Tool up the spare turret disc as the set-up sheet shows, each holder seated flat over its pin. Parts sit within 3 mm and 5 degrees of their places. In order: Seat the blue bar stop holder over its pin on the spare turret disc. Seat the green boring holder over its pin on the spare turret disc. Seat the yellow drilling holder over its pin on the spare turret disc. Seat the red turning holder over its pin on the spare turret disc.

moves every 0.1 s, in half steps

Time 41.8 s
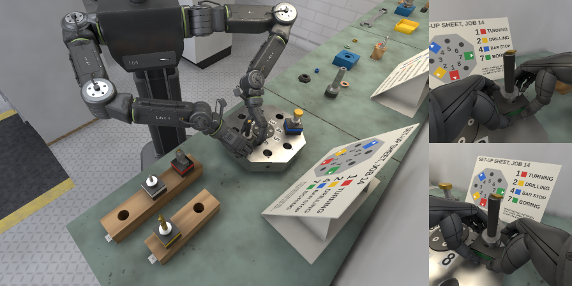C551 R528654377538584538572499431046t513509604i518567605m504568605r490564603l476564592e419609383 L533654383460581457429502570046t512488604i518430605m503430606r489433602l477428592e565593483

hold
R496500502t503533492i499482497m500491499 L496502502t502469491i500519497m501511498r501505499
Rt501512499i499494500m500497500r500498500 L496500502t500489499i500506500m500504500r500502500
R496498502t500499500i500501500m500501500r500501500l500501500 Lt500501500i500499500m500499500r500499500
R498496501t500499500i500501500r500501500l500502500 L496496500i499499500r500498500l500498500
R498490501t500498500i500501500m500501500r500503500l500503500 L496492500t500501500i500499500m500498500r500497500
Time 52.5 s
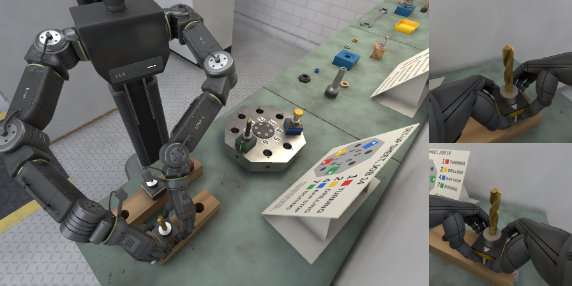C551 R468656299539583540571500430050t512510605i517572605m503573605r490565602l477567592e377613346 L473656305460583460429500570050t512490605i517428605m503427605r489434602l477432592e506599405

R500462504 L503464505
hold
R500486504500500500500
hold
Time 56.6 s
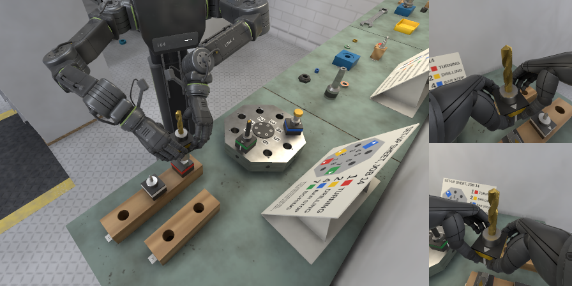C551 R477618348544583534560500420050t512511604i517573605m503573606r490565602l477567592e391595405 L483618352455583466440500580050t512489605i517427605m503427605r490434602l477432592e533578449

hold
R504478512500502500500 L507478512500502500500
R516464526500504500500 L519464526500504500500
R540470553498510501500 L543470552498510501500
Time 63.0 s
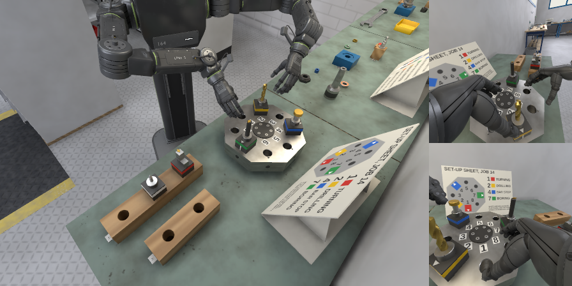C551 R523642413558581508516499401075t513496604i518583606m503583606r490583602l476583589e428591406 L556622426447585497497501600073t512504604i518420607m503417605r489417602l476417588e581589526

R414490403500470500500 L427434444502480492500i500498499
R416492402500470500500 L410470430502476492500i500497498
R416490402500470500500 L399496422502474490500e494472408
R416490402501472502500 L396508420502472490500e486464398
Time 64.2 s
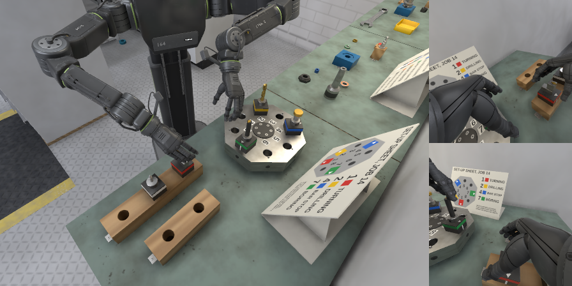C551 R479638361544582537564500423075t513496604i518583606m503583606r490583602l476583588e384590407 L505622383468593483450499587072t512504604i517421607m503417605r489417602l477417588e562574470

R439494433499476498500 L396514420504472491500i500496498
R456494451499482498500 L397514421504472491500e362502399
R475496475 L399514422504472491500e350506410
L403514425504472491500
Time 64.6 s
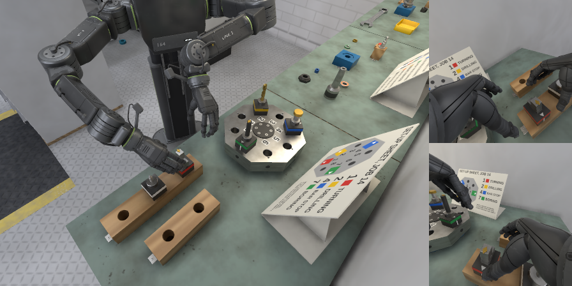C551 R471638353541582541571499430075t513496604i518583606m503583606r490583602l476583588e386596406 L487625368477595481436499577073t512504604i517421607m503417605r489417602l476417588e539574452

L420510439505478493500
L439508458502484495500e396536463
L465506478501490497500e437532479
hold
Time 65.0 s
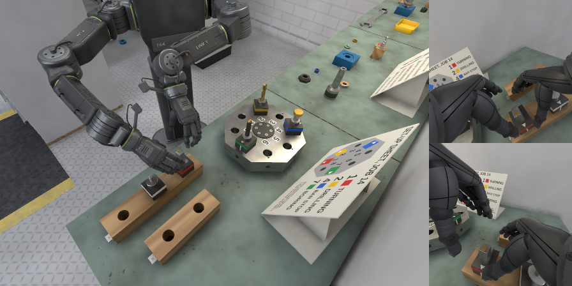C551 R471638353541582541571499430075t513496604i518583606m503583606r490583602l476583588e386596406 L477626361482597482429500570073t512504604i517421607m503417605r489417602l476417588e519579444

hold
hold
R499498503
hold
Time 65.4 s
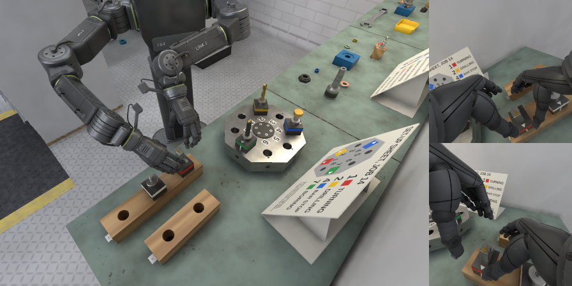C551 R471638353541582541571499430075t513496604i518583606m503583606r490583602l476583588e386596406 L477626360482597481429500570073t512504604i517421607m503417605r489417602l476417588e518580444

hold
R502498504 L504500503
R505498504 L506500503
R506498503 L506500503
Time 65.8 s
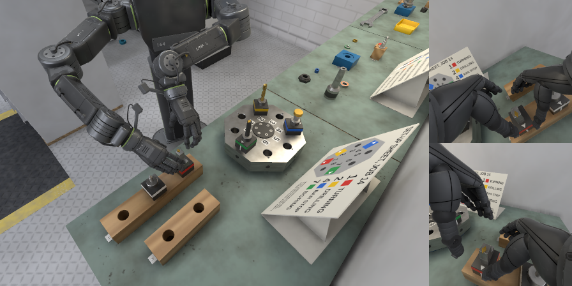C551 R471638353541582541571499430075t513496604i518583606m503583606r490583602l476583588e386596406 L477626360482597481429500570073t512504604i517421607m503417605r489417602l476417588e518580444

hold
R502498504
L502498504
hold
Li500495498
Lm500503500r500501500
Lt500502500i499493498m500516495r500511500l500504502
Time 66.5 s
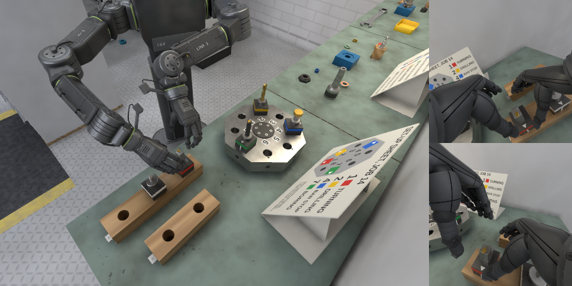C551 R471638353541582541571499430075t513496604i518583606m503583606r490583602l476583588e386596406 L478626360482597481429500570073t512504604i517420607m503418605r489417602l476417588e519580444

Lt500504499i497492497m500537482r501534490l503525503
Lt500505499i496492497m501538467r502545470l506546490
Lt500505499m502525466r502534458l505544466
Lm501510479l502524461
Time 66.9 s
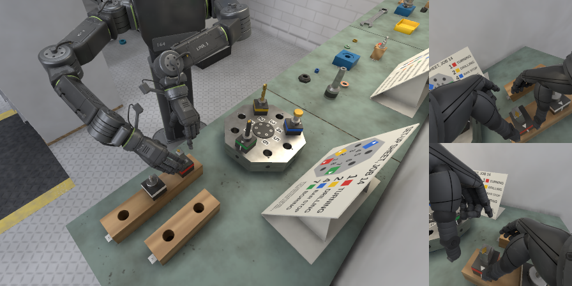C551 R471638353541582541571499430075t513496604i518583606m503583606r490583602l476583588e387596406 L478626360482597481429500570060t512510603i513414605m505460574r491464574l482464578e519580444

Lr501503485l500504476
Lm500502495l501499492
L502500504t501498501i500502501r500500496l501499496
R504512507 L499512503t501493502i500508501
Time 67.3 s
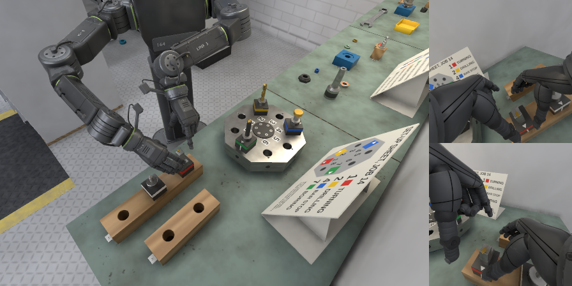C551 R471638353541582541571499430075t513496604i518583606m503583606r490583602l476583588e387596406 L478627360482597481429500570059t513511603i513414605m505463564r492466558l482468552e519580444

R507530510 L498526501t500488501i500512500
R512556514501498502500e515522499 L496548497t500488501i500511500
R516574517 L494564494t500491499i500510499e485552492
R516574517 L493566495t500492499i500505500e482556492
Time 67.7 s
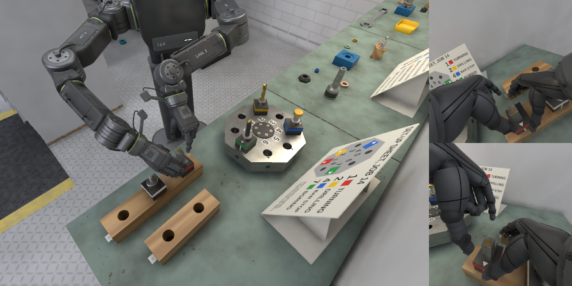C551 R473646354540582541572500430075t513496604i518583606m503583606r490583602l476583588e388600406 L477634359482597481429500570038t513497605i513428605m505464563r492466556l483468550e517585443

R513562516 L495556498t500492500i500505500e486546494
R509546513 L496542500t500492500i500509500m500500499r500500499l500500499e486534496
R507534512e510518502 L498530501t500501500i500501500e487532498
R505520509e511516499 L498520501t499500500i500501500
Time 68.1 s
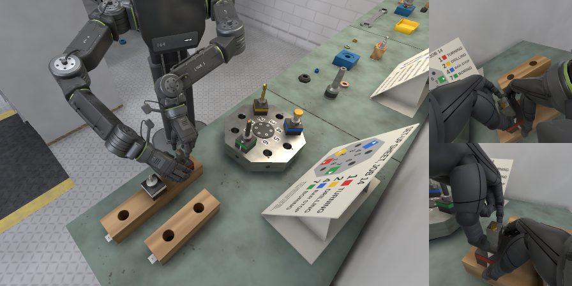C551 R475656356540582541572500430075t513496604i518583606m503583606r490583602l476583588e390604406 L476643359482597481429500570027t513489605i513436605m505464562r492466555l482467550e515592442

R503510505 Lt500499500i500497500
Lm500500501
L502498504l500500501
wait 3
R501496502t500505500i500497500m500497500r500496500l500498501 Lt500496500i500504500
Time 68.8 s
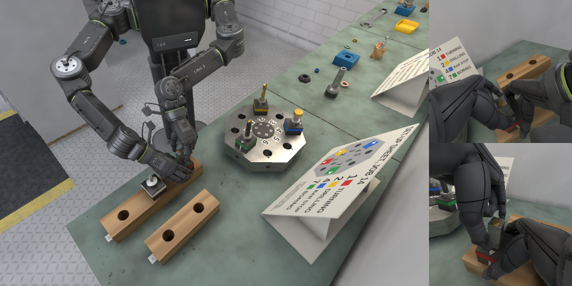C551 R475658357540582541572500430075t513496604i518583606m503583606r490583602l476583588e390605406 L476644358482597481429500570028t513489605i513433605m505464563r492466555l482468550e515593442

R501496502498502501500i500496500m500496500r500495500l500497501 L502496504502500499500t500495500i500505500
Rt500505500m500496500r500495500 Lt500495500i500505500
Rt500504500i500497500m500496500r500495500l500498501 Lt500495500i500505500
Rt500505500i500497500m500496500r500495500l500495502 Lt500496500i500505500
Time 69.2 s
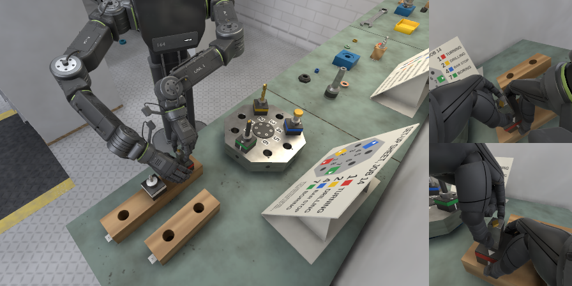C551 R475658356540582540571500430064t513502605i518578606m503578606r490577602l476580590e390605406 L476644358482597482429500570019t513483605i513438605m505464563r492466555l482468550e515593442

Rt500505500i500497500m500496500r500495500l501490502 Lt500496500i500505500
Rt500504500i500497500m500495500r500495500 Lt500496500i500505500
Rt500504500i500497500m500495500r500495500l500494500 Lt500495500i500505500
Rt500504500i500497500m500495500r499500500l500495500 Lt500495500i500505500
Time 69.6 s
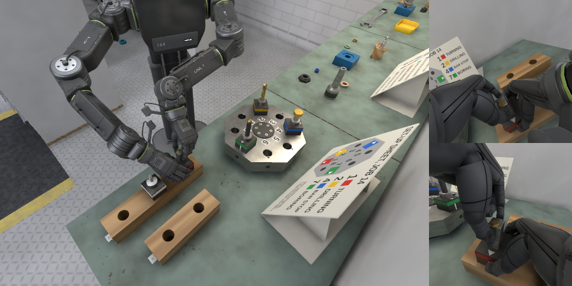C551 R475658356540582540571500430055t513506605i517574606m503573606r490572602l477570592e390605406 L476644358482597482429500570012t513478605i513444606m505464563r492466555l482468550e515593442

Rt500499500i500497500m500500499r500501500l500495500 Lt500495500i500505500
Ri500497500l500495500 Lt499497500i499501500
Ri500497500l500495500 Lt501486495i502515494m500500498l500500499
Rt501515499i500494500m500495500r500498500l500505500 Lt503472487i505529486m500500497r500500498l500500498
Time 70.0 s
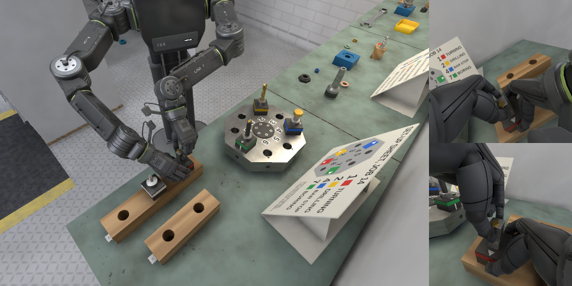C551 R475658356540582541571500430055t513505605i517572606m503573605r490573602l477563592e390605406 L476644358482597482429500570007t513475605i513447606m505464562r492466555l482467550e515593442

Rt502532494i500486499m500491499r500496500 Lt505463479i508537477l501500498
Rt503543487i500479497m500487498r500494500 Li508535478m500500497r500500498l501500498
Rt503541488i499478497 Lt505463480i508536478r500500498l501500498
R501494502t504542486i499476495m500485497r500494500l500498500 L502494504t505464480i508536477m500500497r500500498
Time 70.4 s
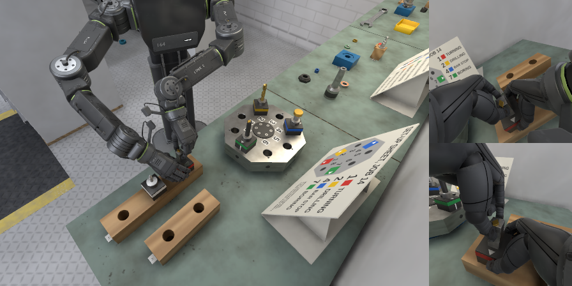C551 R475658356540582541571500430050t513509605i517571606m503572605r489572602l477569592e390605406 L476644358482597482429500570005t513473604i513448605m505463558r492466552l483467547e515593442

R501490502 L502492504r500500498l500500498
R501484502m501485497 L502484504
R502476504 L500476504m500500497r500500498l500500498
R500464504 L499464507
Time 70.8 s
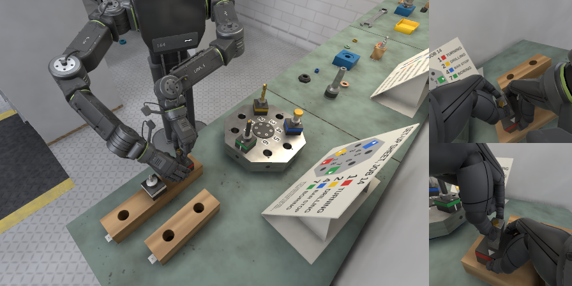C551 R475656356540582541571500430050t513509605i517571605m503571605r489572602l477567592e389604406 L476643358482597482429500570005t512473604i513448605m505463555r492466550l482467545e515592442

R501456506 L499458507r500500498l500499498
R500464504 L501466506m500499498
R500476504 L501474506
Lr499499499l500499499
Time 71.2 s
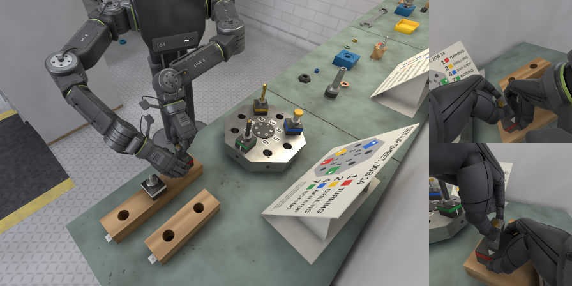C551 R475651356540582540571500430050t513509605i517571605m503571605r489572602l477567592e388601406 L476638358482597482429500570006t512473604i513448605m505462553r492466548l482466544e515590442

hold
L501494506
hold
Lr500499499l500499500
R501492506 L502492508
L500492509
R501492506 L500492509
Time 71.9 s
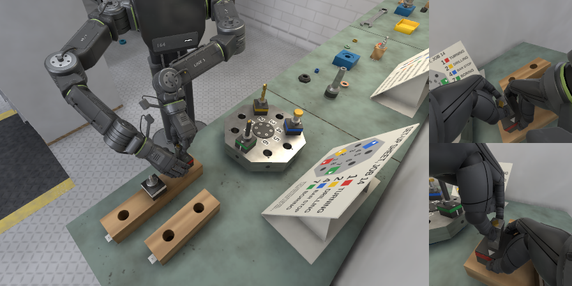C551 R475651356540582541571500430050t513509605i517571605m503571605r489572602l477567592e388601406 L476638358482597482429500570006t512473604i513448605m505462553r491465547l482465543e516590443

hold
hold
R500472504 L501472506
R500450504 L501450506
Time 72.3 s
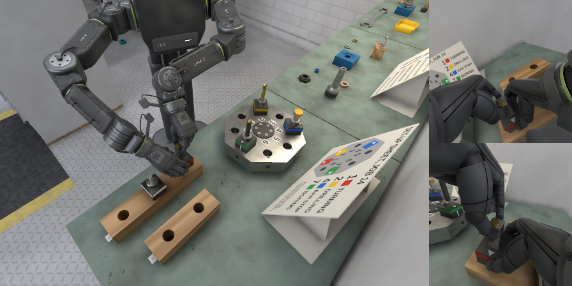C551 R475649356540582540571500430050t513509605i517571605m503571605r489572602l477567592e388601406 L476636358482597482429500570006t512473604i513448605m505462553r491465547l482465543e516589443

R501422506 L502422508
R508412514e501458497 L508410516e506446506
R532426539e504458498 L532424542e545434517
R559452573e512462496 L559452573e585426532
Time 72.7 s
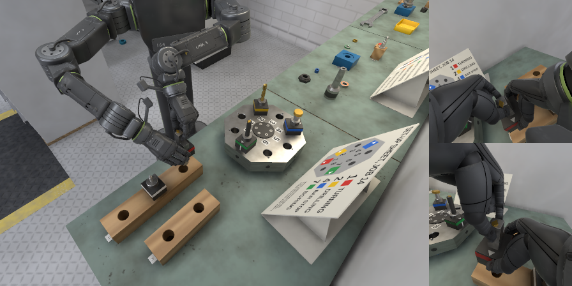C551 R478637360540582540571500430050t513509605i517571605m503571605r489572602l477567592e386594406 L478623362482597482429500570006t512473604i513447605m505462553r491465547l482465543e519581444

R580476595500498500500e520466494 L580474595e605420548
R587484603e530466493 L590484604500498500500e598412561
R587488603t503542485i500477496r501494499e541464492 L589488607e583406571
R584488602e551460493 L586490606e573412577
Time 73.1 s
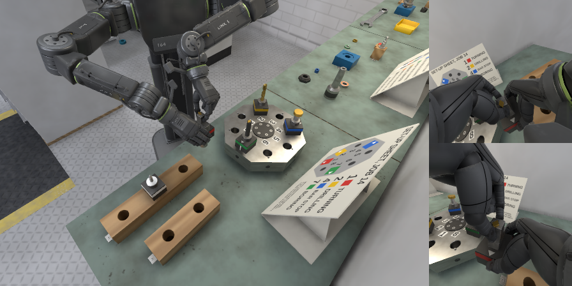C551 R494635377540582540571500430050t512509605i517571605m503571605r489572602l477567592e390587405 L494621379483596480428501570006t512473604i513448605m505462553r491465547l482465543e537565454

R583488603500498500500e562452494 L585490604503498501500e575434580
R584488602e573446497 L585490604e580460582
R585488604e583442503 L588490605e585480586
R587488603e591442508 L588490605e583492592
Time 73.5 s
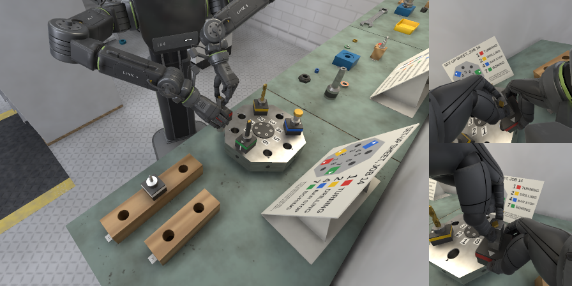C551 R509634395539582541572500431050t511509604i517571605m503571605r490572602l477567592e402577405 L509620397482596480428501569006t513473604i513448605m505462553r491465547l482465543e552556469

R584488602e596450514 L587490603e580500598
R582490602502498499500e592470514 L584492602e576510604
R574494596e584494512 L576496595502498499500e568518602
R566500585t506542486m500486497e572514507 L568502584e556524592
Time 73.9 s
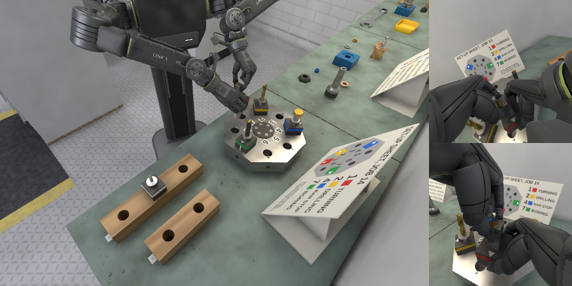C551 R524633412539582541573500432050t511509604i517571605m503571605r490572602l477567592e418570407 L525620414482596480427501568006t513473604i513448605m505462553r491465547l482465543e566557488

R545514558e552526504 L545516560e539526561
R522524533e533530498 L525526534e521522530
R505520513 L506522515
L497510504
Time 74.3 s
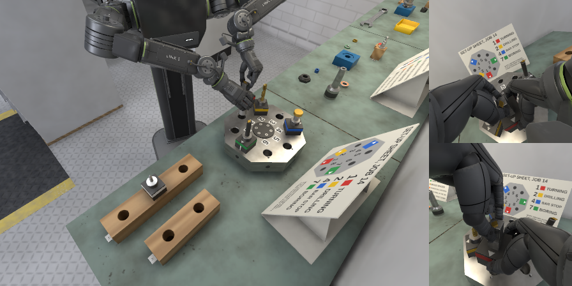C551 R529638418539582542573500431050t512508604i517570605m503571605r490572602l477567592e424575407 L530624420482597481427501568006t513473604i513448605m505462553r491465547l482465543e572561496

hold
hold
hold
R495504503502502499500 L496506502504502498500
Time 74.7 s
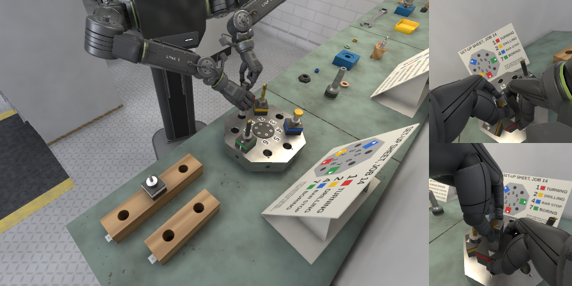C551 R529638418539582541573500431050t512508604i517571605m503571605r490572602l477567592e425575407 L530624420483597481427500568006t513473604i513448605m505462553r491465547l482465543e572561496

R494514501504502498500 L494516501505502497500
R494522501504502498500 L494524501
R494524501 L494526501502502499500
R495532503 L495532503
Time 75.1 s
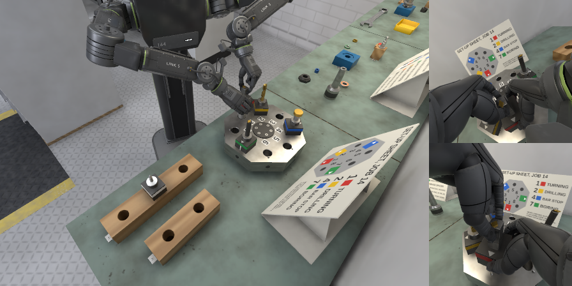C551 R529643418540581543572501431050t512508604i517571605m503571605r490572602l477567592e424580406 L529629420484597483428500569006t513473604i513448605m505462553r491465547l482465543e571562494

R496540505 L496540505
R496544502 L497546504e499522478
R496544502 L497546504e498520479
R496536502 L496538502
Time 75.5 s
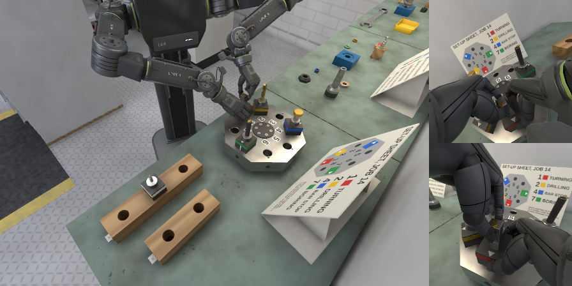C551 R529651418540581543572501431050t511508604i517571605m503571605r490572602l477567592e424588405 L529638420483597483428500569006t513473604i513448605m505462553r491465547l482465543e572566491

R495526503 L496528505
R495514503 L496514505
Rt507543486r500494500
R497500504
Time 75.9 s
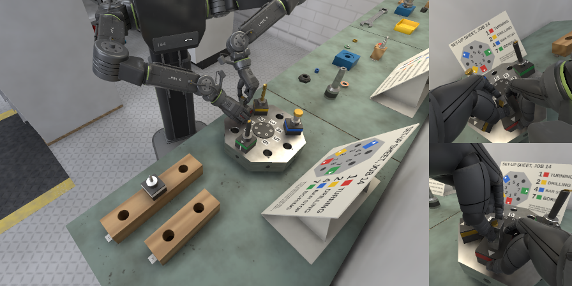C551 R529654418540581542572500431050t513509604i517571605m503571605r490572602l477567592e424591405 L529641420483597483428500570005t513473604i513447605m505462553r491465547l482465543e572568490

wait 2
R498502505t502523496i500488499m500493499r500497500 L497504504t502481493i503521492
R498500505t499500500i500499500m500499500r501500500 L497502504t500501500i500501500
R498498505t500499500i500501500m500501500r500501500l500501500 L497500504i500499500
R497496504t500498500i500501500m500501500r500502500l500502500 L497498504t500501500i500499500
R497492504t501499500i500501500m500502500r500502500l500503500e505486502 L499492503t500502500i500499500
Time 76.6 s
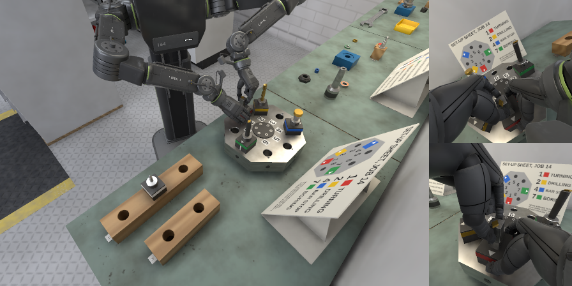C551 R529654418540581542572500431055t512506604i517573605m503573605r490573602l477568592e425591405 L529641420483597483428500570009t513475604i512444606m505462553r491465547l482465543e572568490

R496484502t501498500i500502500m500502500r500503500l500503500 L499484503t500503500i500499500
R489474492t500491499i500508500m500508500r500508500l500509499 L499470503t500509500i501492499m500501503r500500502l500501502
R479464482t500488499i500510500m500513500r500512500l500512497 L499454503t500513500i501487499m500502504r500501503
R468444470t500491500i501510500m501510500r500509500l500510497 L500428504t500511500i500490500m500501506r500501506l501502504e496466527
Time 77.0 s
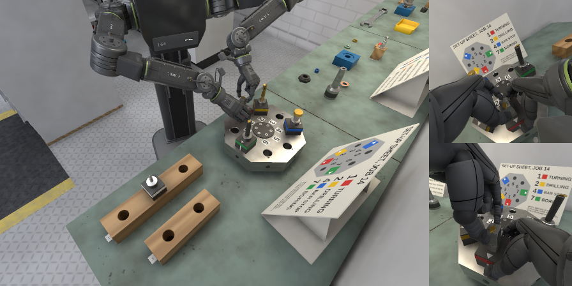C551 R528650417540581542572501431070t513498604i517581605m503581605r490582602l477578591e423587405 L529636420483597483428500569020t513483604i513437605m505464555r491465549l481466544e572566492

R461422466t500497501i501504500m501503500r500503500 L505408509m500500505r500501505l500500503e498460542
R467398472i500498500m500498500r500498500 L518398525m500499505l500500503e505466565
R477386483i500497500m500497500 L532400539r500500502
R483388484500500500500t500501500e476416522 L545408551m500500502r500500502
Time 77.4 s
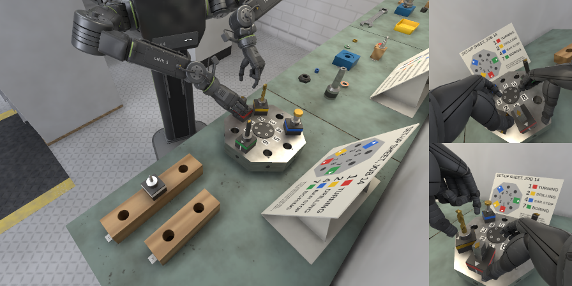C551 R522634411541581542572500430076t513495605i517583605m503584605r490584602l477582589e418570407 L532620424483597483428500569029t513489604i513432605m505463562r492466554l482466548e573560503

R478404480e460454510 L549420553l500500501
R471432475 L542440545
R470458473 L529458532
R477480483 L514476518l501501501
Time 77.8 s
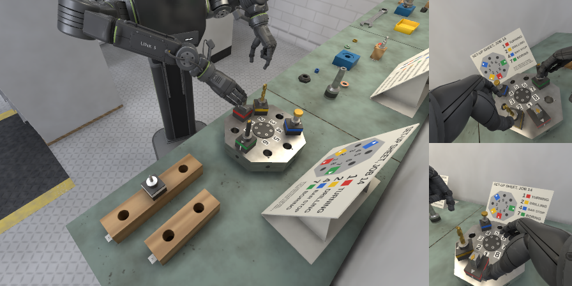C551 R518620407541581542572500430075t513496605i518583605m503583605r490583602l477582589e411564409 L540608432483597483428500570029t513489604i513432605m505464562r492466555l481466549e576563517

hold
R496496500
hold
hold
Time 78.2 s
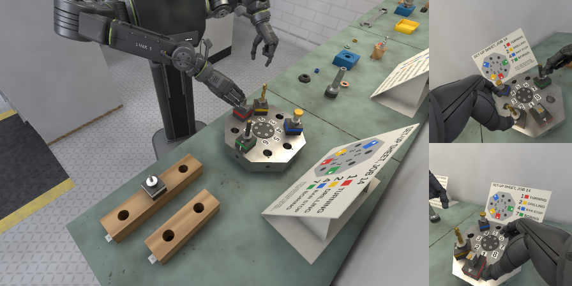C551 R517620405540581543572501431075t513496605i518583605m503583605r490583602l477582589e409564408 L541606433483597483428500570029t513489604i513432605m505464562r492466555l482467550e576563518

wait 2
R496500500 L496498500
R495500498 L495498498
R495500498 L494498497
hold
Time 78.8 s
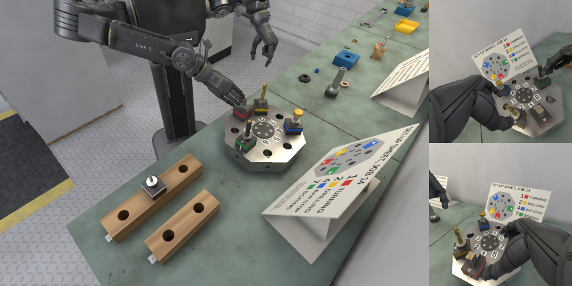C551 R516620405541581543572501431075t513496605i518583605m503583605r490583602l477582589e409565408 L541606432483597483428500570029t513489604i513432605m505464562r492466555l482467550e576563518

hold
hold
hold
hold
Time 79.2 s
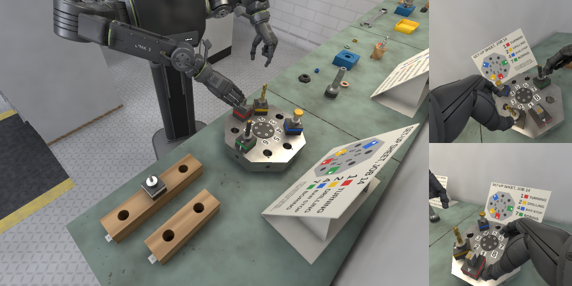C551 R516620405540581543572501431075t513496605i518583605m503583605r490583602l477582589e409565408 L541606432483597483428500569029t513489604i513432605m505464562r492466555l482467550e576563517

hold
hold
hold
hold
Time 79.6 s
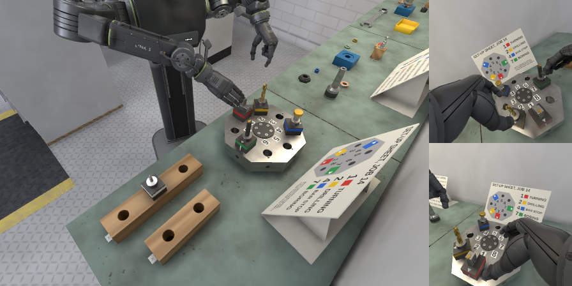C551 R516620405540581543572501431075t513496605i518583605m503583605r490583602l477582589e409565408 L541606432483597483428500569029t513489604i513432605m505464562r492466555l482467550e576563517

done
